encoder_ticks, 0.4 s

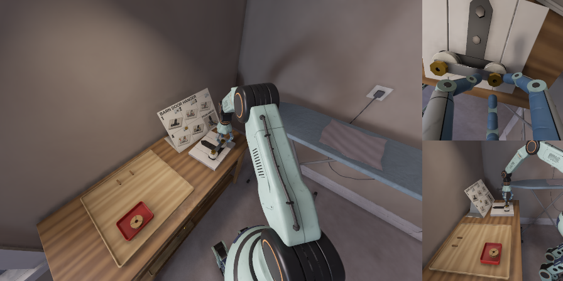R joints 14 50 76 3 47 61, 568 -151 98, 0 0 -100, 22 -97 0, 44, tips 0 -30 147, 26 15 147, -26 15 147. Torso joints 282. Base. Camera 43 177 790, 60 -27 -75, -42 -91 0
2211,2616,2918,2079,2578,2741,44,0,-30,147,26,15,147,-26,15,147,282,0,0,2048

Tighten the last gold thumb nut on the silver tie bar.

2214,2624,2906,2079,2582,2622,44,0,-30,147,26,15,147,-26,15,146,282,0,0,2048
